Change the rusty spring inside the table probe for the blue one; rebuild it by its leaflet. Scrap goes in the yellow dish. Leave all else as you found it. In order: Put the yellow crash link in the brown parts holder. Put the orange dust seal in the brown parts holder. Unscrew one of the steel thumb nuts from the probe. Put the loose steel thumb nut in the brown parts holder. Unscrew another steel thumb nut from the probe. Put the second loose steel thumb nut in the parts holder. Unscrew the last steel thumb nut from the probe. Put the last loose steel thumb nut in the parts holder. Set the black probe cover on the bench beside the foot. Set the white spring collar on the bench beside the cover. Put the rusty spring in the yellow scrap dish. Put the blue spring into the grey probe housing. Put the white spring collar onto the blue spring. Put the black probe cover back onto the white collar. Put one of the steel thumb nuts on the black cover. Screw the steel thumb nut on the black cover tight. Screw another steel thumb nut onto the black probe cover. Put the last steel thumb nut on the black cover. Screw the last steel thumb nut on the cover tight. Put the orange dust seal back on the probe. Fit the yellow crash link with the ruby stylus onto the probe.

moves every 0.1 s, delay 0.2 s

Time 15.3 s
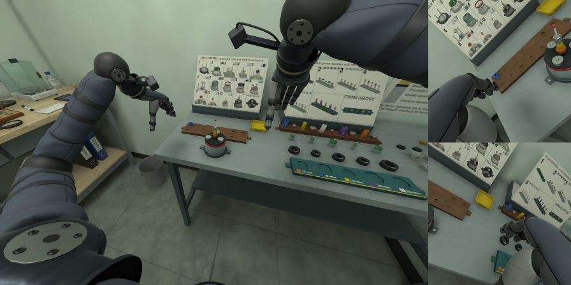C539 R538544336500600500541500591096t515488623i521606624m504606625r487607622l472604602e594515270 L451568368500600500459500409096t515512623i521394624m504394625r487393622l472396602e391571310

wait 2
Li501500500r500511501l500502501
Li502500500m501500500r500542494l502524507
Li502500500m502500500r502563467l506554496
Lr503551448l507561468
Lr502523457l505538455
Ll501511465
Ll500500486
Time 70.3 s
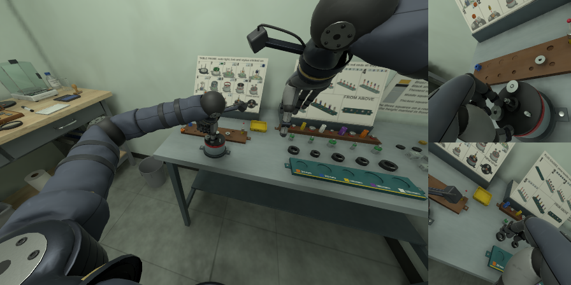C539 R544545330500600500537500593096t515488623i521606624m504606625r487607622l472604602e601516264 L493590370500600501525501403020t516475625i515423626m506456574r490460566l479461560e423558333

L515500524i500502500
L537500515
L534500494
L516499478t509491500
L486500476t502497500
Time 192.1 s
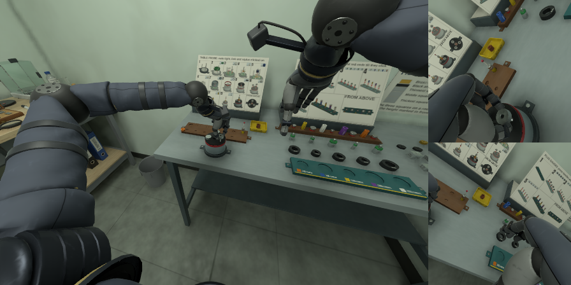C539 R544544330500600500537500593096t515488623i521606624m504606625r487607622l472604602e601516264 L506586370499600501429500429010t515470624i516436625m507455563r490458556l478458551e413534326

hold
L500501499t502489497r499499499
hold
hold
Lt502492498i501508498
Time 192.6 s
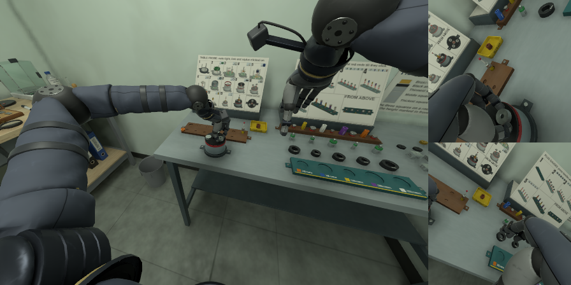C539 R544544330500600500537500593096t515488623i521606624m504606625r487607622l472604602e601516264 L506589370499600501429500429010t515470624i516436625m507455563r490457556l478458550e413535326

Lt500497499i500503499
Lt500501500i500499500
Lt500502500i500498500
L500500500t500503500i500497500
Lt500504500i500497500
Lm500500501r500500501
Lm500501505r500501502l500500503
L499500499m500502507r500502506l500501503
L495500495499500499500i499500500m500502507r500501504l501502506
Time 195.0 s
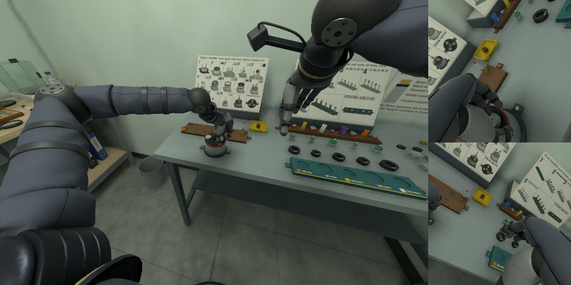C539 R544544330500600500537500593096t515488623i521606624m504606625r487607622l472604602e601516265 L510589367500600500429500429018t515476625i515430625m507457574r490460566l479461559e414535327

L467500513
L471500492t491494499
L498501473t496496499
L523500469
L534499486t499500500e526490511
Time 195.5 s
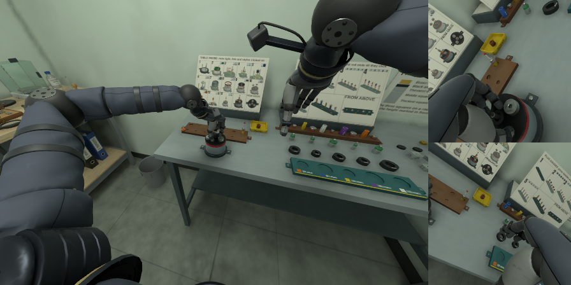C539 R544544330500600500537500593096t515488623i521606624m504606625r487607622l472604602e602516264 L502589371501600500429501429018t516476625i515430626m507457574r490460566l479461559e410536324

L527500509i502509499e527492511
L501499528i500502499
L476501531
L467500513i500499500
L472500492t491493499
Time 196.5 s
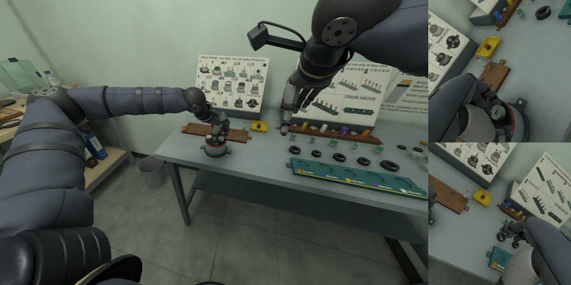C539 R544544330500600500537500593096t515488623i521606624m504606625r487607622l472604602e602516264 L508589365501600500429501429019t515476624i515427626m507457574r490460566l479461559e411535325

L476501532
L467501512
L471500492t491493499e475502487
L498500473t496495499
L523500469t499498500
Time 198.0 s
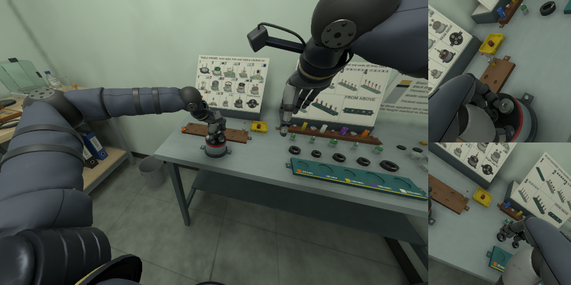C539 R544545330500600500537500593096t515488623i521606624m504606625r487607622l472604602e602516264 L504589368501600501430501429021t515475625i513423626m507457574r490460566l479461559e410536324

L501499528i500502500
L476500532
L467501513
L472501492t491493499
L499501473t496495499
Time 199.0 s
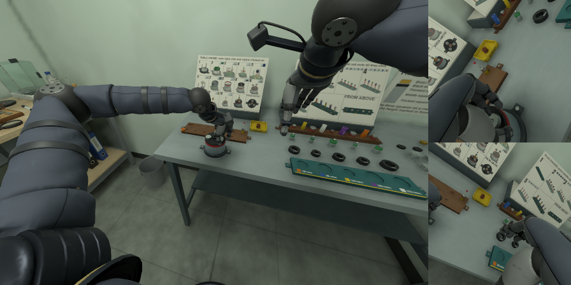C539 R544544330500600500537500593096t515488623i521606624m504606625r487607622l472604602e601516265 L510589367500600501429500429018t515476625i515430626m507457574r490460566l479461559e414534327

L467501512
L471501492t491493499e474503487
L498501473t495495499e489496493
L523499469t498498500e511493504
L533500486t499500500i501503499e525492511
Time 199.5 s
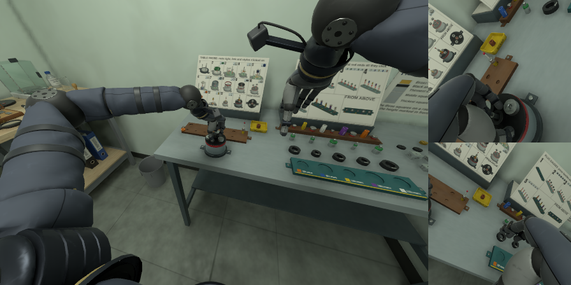C539 R544544330500600500537500593096t515488623i521606624m504606625r487607622l472604602e602516264 L502590371501600500429501429018t516477624i515430626m507457574r490460566l479461559e410537324

L526500509i502508498
L501500528i501502499
L477501532
L467500513i500499501
L471500492t491492499
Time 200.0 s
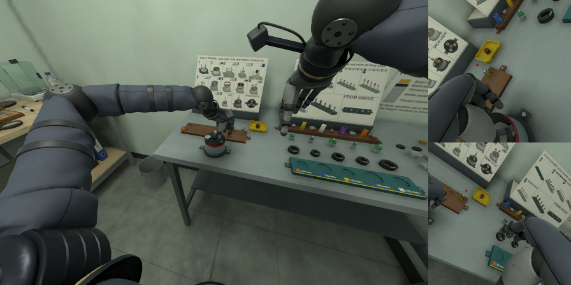C539 R544544330500600500537500593096t515488623i521606624m504606625r487607622l472604602e601516265 L509589372500600500429500430020t523479625i515431625m507457574r490460566l479461559e416535328

L498501473t496495499
L523500469t499499500e511489503
L534499486e524489510
L527499509i501509498e527495512
L501500528i500502499
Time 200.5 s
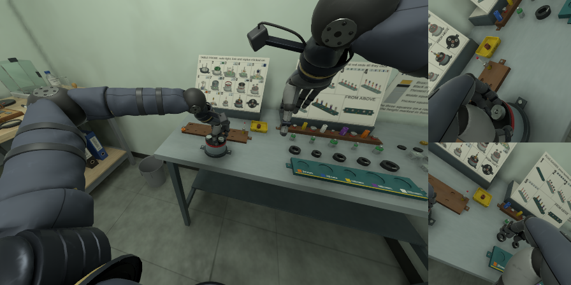C539 R544544330500600500537500593096t515488623i521606624m504606625r487607622l472604602e602516264 L508590365501600500429501429019t515476624i515427626m507457574r490460566l479461559e411535325

L478501532
L474501515
L483501498t491493499
L499501488t495493499
L507500489t499498500
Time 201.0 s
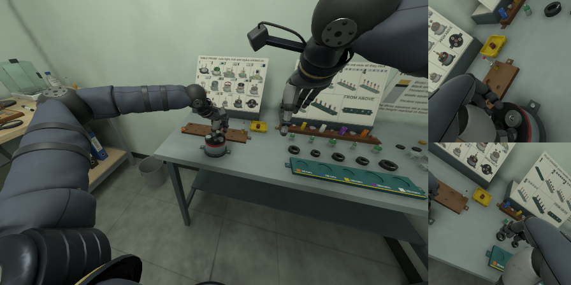C539 R544544330500600500537500593096t515488623i521606624m504606625r487607622l472604602e602516265 L505589374500600500429500429020t517479625i515431625m507457574r490460566l479461559e414536327

L507499493t499500500
hold
hold
L499500500
L499500499
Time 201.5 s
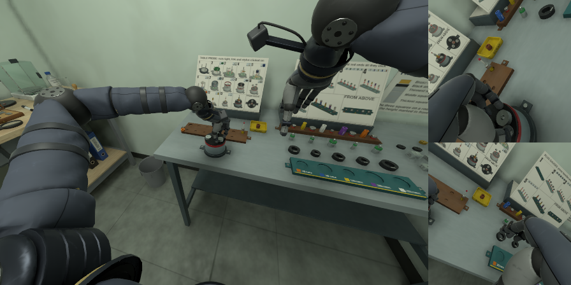C539 R544544330500600500537500593096t515488623i521606624m504606625r487607622l472604602e601516264 L506590371500600500429500429017t515476624i515431625m507457574r490460566l479461559e413536326

L495500494
L492500489
L500499485e497495497
L512500484
L521500496i501508499
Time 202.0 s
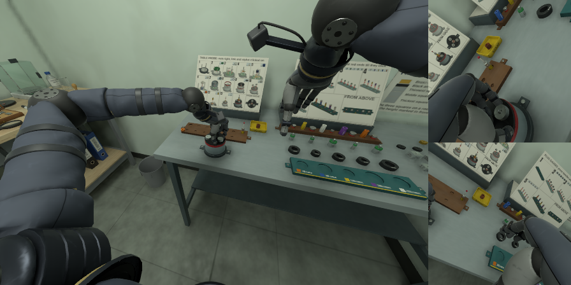C539 R544544330500600500537500593096t515488623i521606624m504606625r487607622l472604602e601516264 L504589368501600501429501429020t515476624i514424626m507457574r490460566l479461559e410537325

L521500515i500504500
L501500529i500501500
L478501531
L467500513
L470501492t491493499e475503487
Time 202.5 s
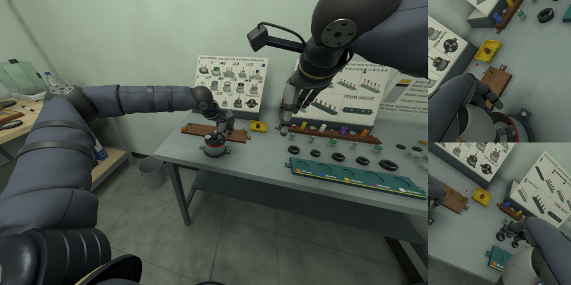C539 R544545330500600500537500593096t515488623i521606624m504606625r487607622l472604602e601516264 L509590372500600499429500430020t523479625i515431625m507457574r490460566l479461559e416535328

L498501473t496495499e492496494
L523500469t499499500e512492504
L534500486i501503500
L527500509i502509499
L501499528i500502500
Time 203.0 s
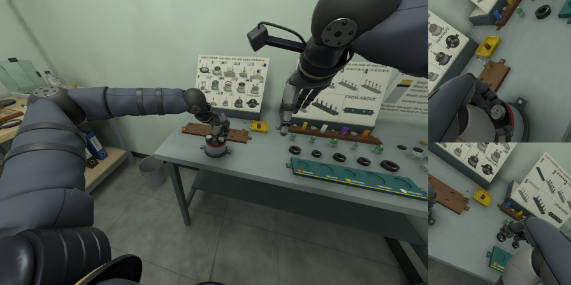C539 R544544330500600500537500593096t515488623i521606624m504606625r487607622l472604602e602516264 L508590365500600500429500429019t515476624i515427626m507457574r490460566l479461559e411535325

L476501531
L467500513500500500500
L471500492t491493499e475502487
L498501473t496495499
L523500469t499499500
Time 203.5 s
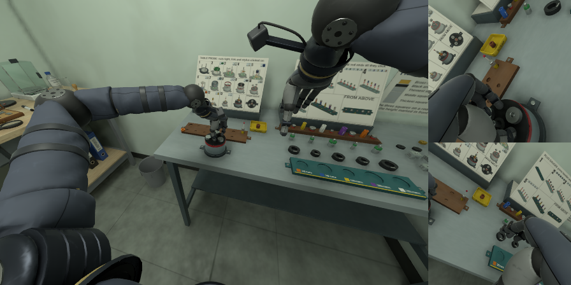C539 R544544330500600500537500593096t515488623i521606624m504606625r487607622l472604602e602516264 L503590374500600500429500429019t517478625i515431625m507457574r490460566l479461559e413537326

L533500486
L527500509i502509499
L501500528i500502500
L476501531e490504496
L467500512i500499500
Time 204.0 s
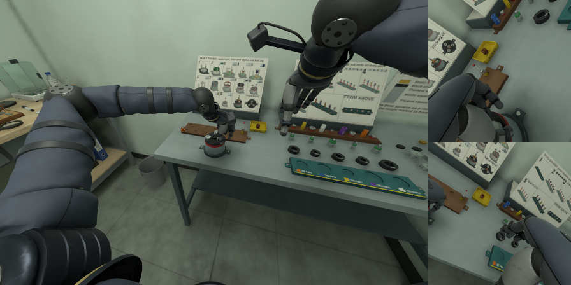C539 R544544330500600500537500593096t515488623i521606624m504606625r487607622l472604602e601516265 L511590370500600500429500430017t515476624i515431625m507457574r490460566l479461559e416535328

L472500492t491493499
L498501473t496496499
L523500469t499499500
L533500486
L527500509i501509499e527494512
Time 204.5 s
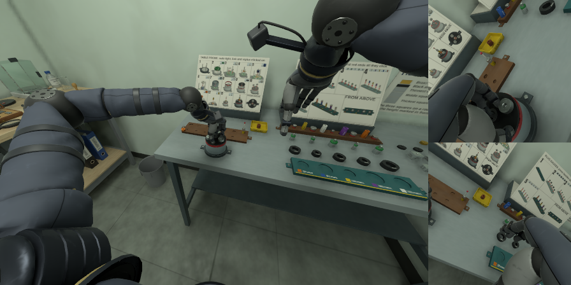C539 R544544330500600500537500593096t515488623i521606624m504606625r487607622l472604602e602516264 L504590368501600500430501429021t515476624i513423626m507457574r490460566l479461559e410537324

L501499528i500502500e510499505
L477500531e491505497
L467500513e477507490
L471500492t491493499e474505487
L498501473t496496499e489499494
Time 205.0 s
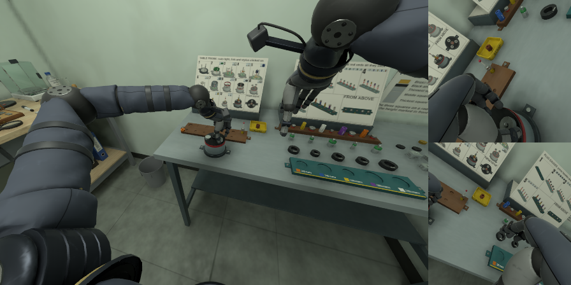C539 R544544330500600500537500593096t515488623i521606624m504606625r487607622l472604602e601516265 L506590375500600499429499429024t522483625i515430626m507457574r490460566l479461559e415536328

L523500469e510493504
L534500486t499500500
L527500509i502509499
L501499528i500502499
L476500531i500501500
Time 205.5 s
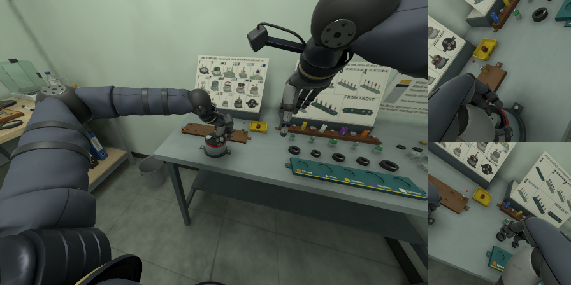C539 R544544330500600500537500593096t515488623i521606624m504606625r487607622l472604602e601516265 L510590367500600500429500429018t515476624i515430626m507457574r490460566l479461559e414535327

L467500513
L471501492t488493499
L498501473t495495499e490496493
L521500469t499499500
L525500484
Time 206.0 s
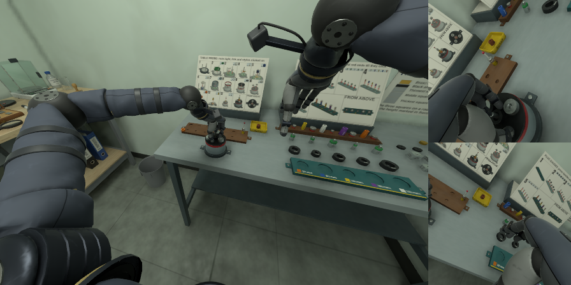C539 R544544330500600500537500593096t515488623i521606624m504606625r487607622l472604602e602516264 L502590371500600500429500429018t515476624i515430626m507457574r490460566l479461559e410538325

L514500503i502510499
L500499514i500503499
L491500514i500501500
L492500508i500499500
L498500502
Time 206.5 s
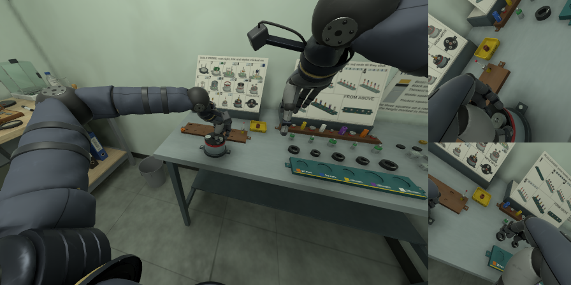C539 R544544330500600500537500593096t515488623i521606624m504606625r487607622l472604602e601516264 L507590369500600500429500429017t515476625i515432625m507457574r490460566l479461559e414536327

hold
hold
L499488500500499500500
L498476501500496500500
L496470503500490500500e502486497
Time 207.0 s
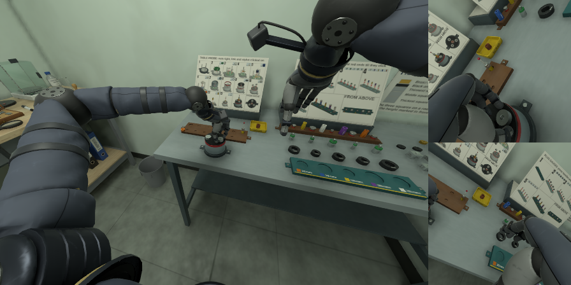C539 R544544330500600500537500593096t515488623i521606624m504606625r487607622l472604602e601516264 L506589370500600500429500429017t515476625i515431625m507457574r490460566l479461559e413536326

L493473506500485500500e502484496
L483485515500482500500
L473497523500482500500
L467504527500482500500
L466505528500481501500
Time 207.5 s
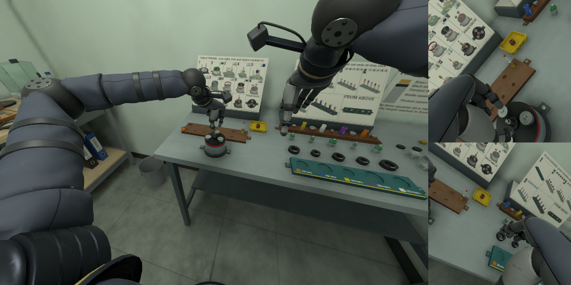C539 R544544330500600500537500593096t515488623i521606624m504606625r487607622l472604602e601516265 L500578375500600500448500415017t515476625i515431625m507457574r490460566l479461559e412531325

L468505527500481501500e496501498
L469505527501481500500e496501498
L468505527501481500500e497502499
L467505527500482501500e499502500
L467505527500482501500e501501501
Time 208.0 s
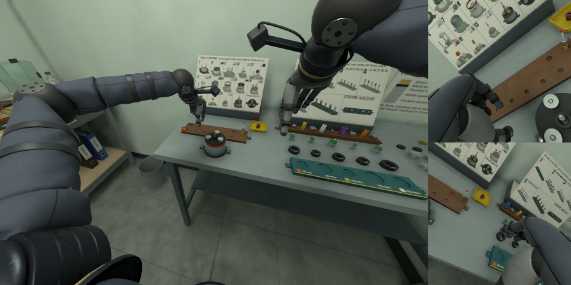C539 R544544330500600500537500593096t515488623i521606624m504606625r487607622l472604602e601516264 L483580390501600500481500402017t515476625i515431625m507457574r490460566l479461559e409533323

L468505527501481500500
L470506527501481500500
L471508525500482501500
L475513521500482501500
L480518517501481500500
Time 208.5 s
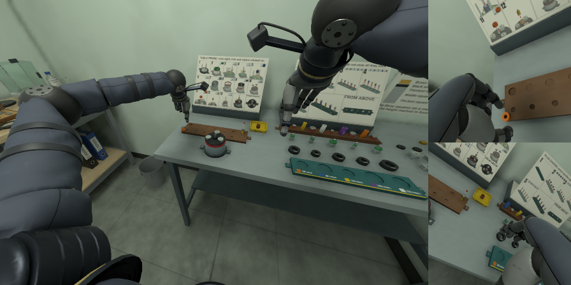C539 R544544330500600500537500593096t515488623i521606624m504606625r487607622l472604602e602516264 L465584405500600500516500401017t515476625i515431625m507457574r490460566l479461559e409534324

L486524512501482500500e512505508
L491527508500484500500e513505508
L496524504500488501500e511504506
L499518501501493501500
L500510499
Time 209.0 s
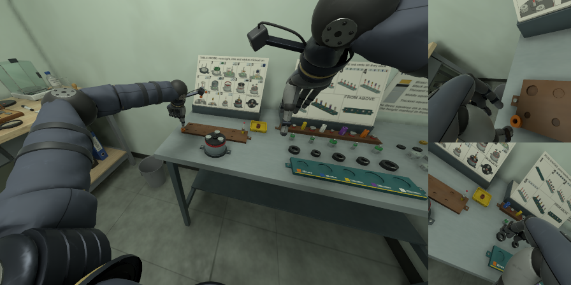C539 R544544330500600500537500593096t515488623i521606624m504606625r487607622l472604602e601516264 L456595412500600500546500411017t515476625i515431625m507457574r490460566l479461559e415537328

hold
hold
hold
L500508500499500500500
L500515500
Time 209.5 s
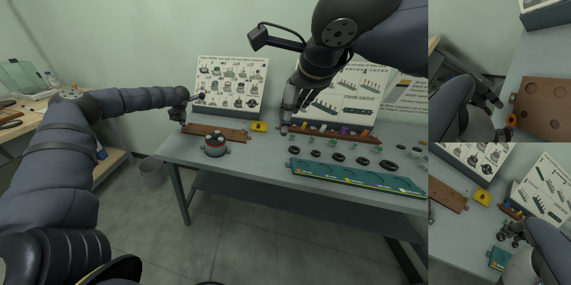C539 R544544330500600500537500593096t515488623i521606624m504606625r487607622l472604602e602516264 L456599412500600501550501413017t515476625i515431625m507457574r490460566l479461559e417538329

L500516500
L500511500
L500506499
hold
hold
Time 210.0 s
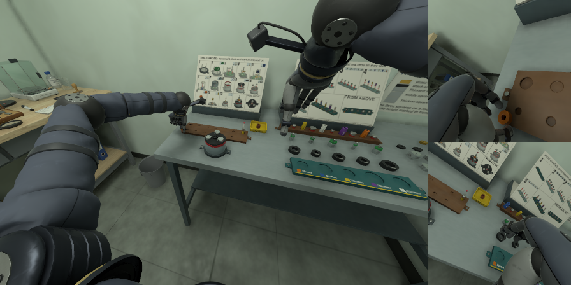C539 R544544330500600500537500593096t515488623i521606624m504606625r487607622l472604602e602516264 L456606412500600500550500413017t515476625i515431625m507457574r490460566l479461559e417541329

hold
Lt501494500i500505500
L499500500
Li500505500
Lt500495500i500505500
Li500505500
Lt500498499i500503499
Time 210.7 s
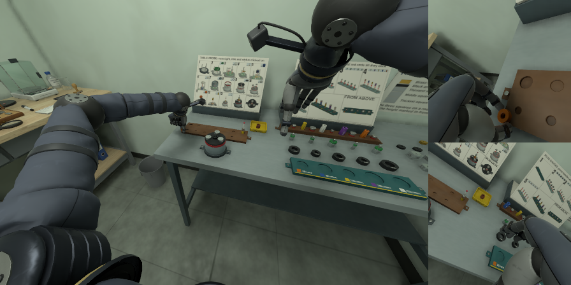C539 R544544330500600500537500593096t515488623i521606624m504606625r487607622l472604602e601516264 L456606412500600500550500413009t515470625i515436626m507457574r490460566l479461559e417541329

Lt501494498i501506498m500500498r500500498l500499499
Lm500500497r500500497l501500497
L500494500t500492498i501507498m500500497l501500497
L500485500m500500497r500500497l501499498
L501474499500502500500t500492498m500500497r500500497l500500498
L502463498500503500500m500500497l500500498
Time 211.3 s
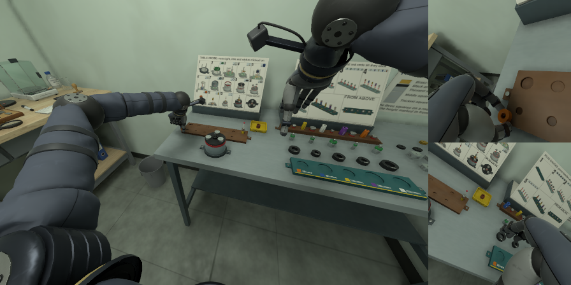C539 R544544330500600500537500593096t515488623i521606624m504606625r487607622l472604602e602516264 L456604412500600500550500413008t515469624i515437625m507456571r490460563l479461556e417541329

L508459493500504500500i501507498m500500497r500500497l500500498e497483494
L518462485500505500500m500500497e499481494
L527470478500505500500t501492498r500499498l500499499
L534480472500505500500m500499498l500499499
L537488470500505500500
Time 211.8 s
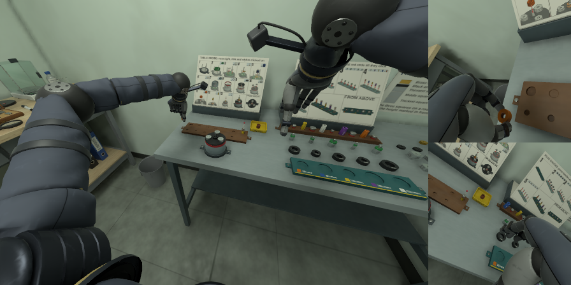C539 R544544330500600500537500593096t515488623i521606624m504606625r487607622l472604602e602516264 L461585407500600500543500410008t515469624i515437625m507456566r490460559l479460554e415534327

L538491469499504500500r500499499l500499499e510489501
L538491469499504500500e514488502
L538491469500504500500e515489502
L538492469500504500500e516490502
L538492470499505500500e519489503
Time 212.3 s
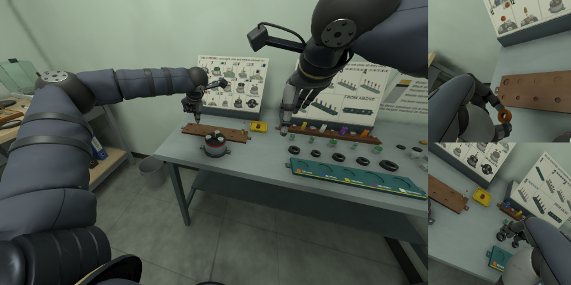C539 R544544330500600500537500593096t515488623i521606624m504606625r487607622l472604602e602516264 L481579391500600500536500407008t515469624i515437625m507455565r490458558l478459552e419528327

L534496472499505500500e518491503
L528501477500504500500
L518507485500503500500
L508512493
L502511498
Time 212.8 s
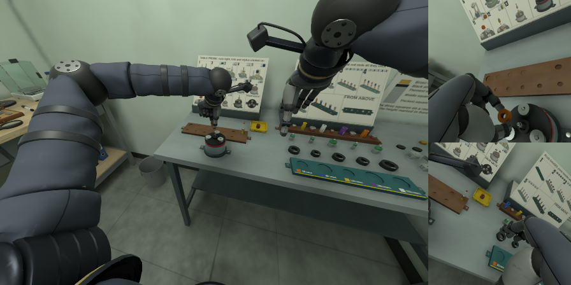C539 R544544330500600500537500593096t515488623i521606624m504606625r487607622l472604602e601516265 L499577377500600501528501404008t515469624i515437625m507455565r490458558l478459552e428523328

hold
L499501500
hold
hold
L499504499
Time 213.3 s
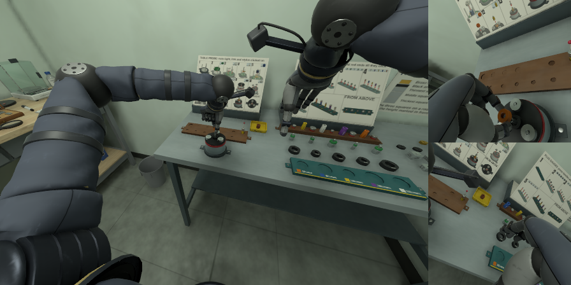C539 R544544330500600500537500593096t515488623i521606624m504606625r487607622l472604602e601516264 L500581376500600500528500404008t515469624i515437625m507455565r490458558l478459552e430525329

L499508499
L499509499
L499508500
L500508500
L500509500
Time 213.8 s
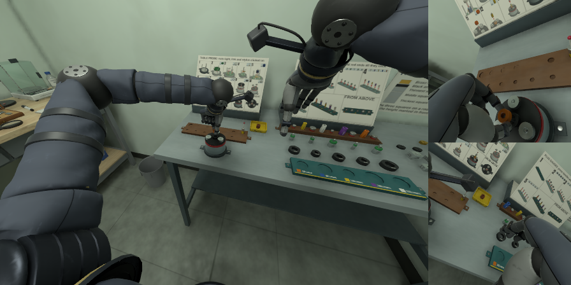C539 R544544330500600500537500593096t515488623i521606624m504606625r487607622l472604602e602516264 L500584375500600500528500404008t515469624i515437625m507455565r490458558l478459552e429526330

L500509500
L500509500
L500506500
hold
hold
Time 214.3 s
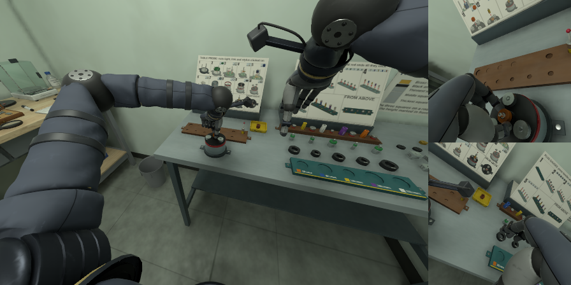C539 R544544330500600500537500593096t515488623i521606624m504606625r487607622l472604602e601516264 L500588376500600500528500404008t515469624i515437625m507455565r490458558l478459552e429528330

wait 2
Lt501494499i501505499
Lt500498500i500502500
Lt500501500i500499500
Lt500502500i500498500
Lt500503500i500497500
Lt500503500i500497500
Lm500500501r500500501l500500501
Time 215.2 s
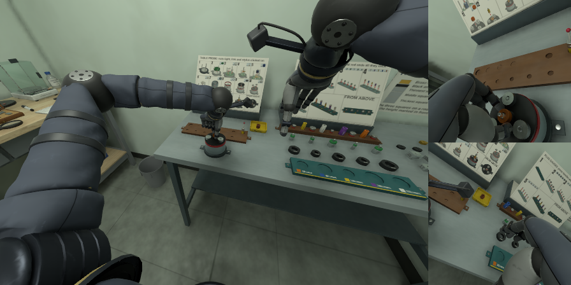C539 R544544330500600500537500593096t515488623i521606624m504606625r487607622l472604602e601516264 L500589376500600500528500404011t515471625i515435625m507455565r490458558l478459552e429528331

Lt500502500m500500502r500500502
hold
Lr500501501l500501501
L500498499
L500488499t501502500e500492497
L502478501500501500500e500488495
L508473506500506500500t500501500i500499500m500500502r500500502l501500502
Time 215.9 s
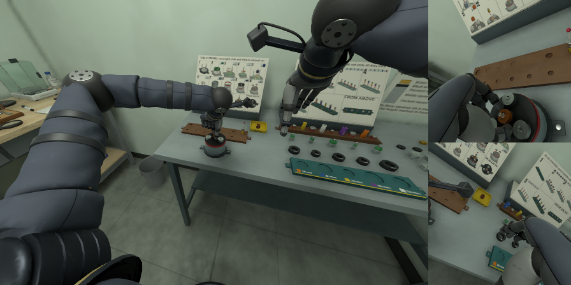C539 R544544330500600500537500593096t515488623i521606624m504606625r487607622l472604602e602516264 L500588376500600500528500404015t515474624i515433626m507455567r490459560l478459554e429528330

L515475512500511500500r500500504l500500503
L525485521500514500500t500499500m499502505r500500504
L533496527500515500500m499501505r500500504l500500502
L532501526500514500500m500501504r500500502l501500502
L526501521500512499500m500500502r500500502l501501503e521504505
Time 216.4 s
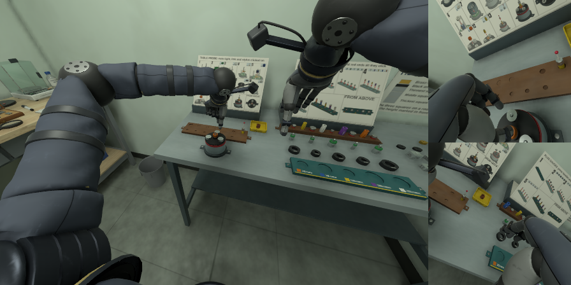C539 R544544330500600500537500593096t515488623i521606624m504606625r487607622l472604602e602516265 L506577381500600500514500401017t515475625i515432626m507456569r490459563l478460556e433524330

L518500515500508499500m500500502l501500501
L511501509501505500500l500501501
L505501504
L502500502l500501501
hold
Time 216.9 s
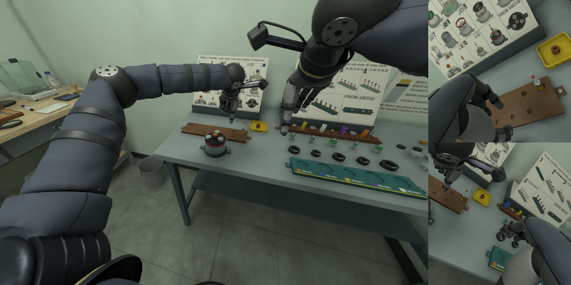C539 R544544330500600500537500593096t515488623i521606624m504606625r487607622l472604602e601516264 L518577391499600499495499400015t515474624i515431626m506457574r490459566l479460559e443526333

hold
hold
Lt499504501i500495501m500500504
Lt499515502i502483502m499498520
Lt500528501i505472501m498477542
Lt500532498i504471498m499448545
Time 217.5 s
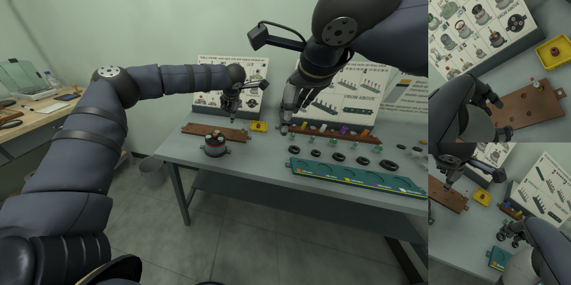C539 R544544330500600500537500593096t515488623i521606624m504606625r487607622l472604602e601516264 L519577392500600500495500400019t515477625i516428626m506457577r490459566l478461560e444527333

Lt501523496i506480496m501448528
Lt500512497m502459508
Lm501480500
hold
hold
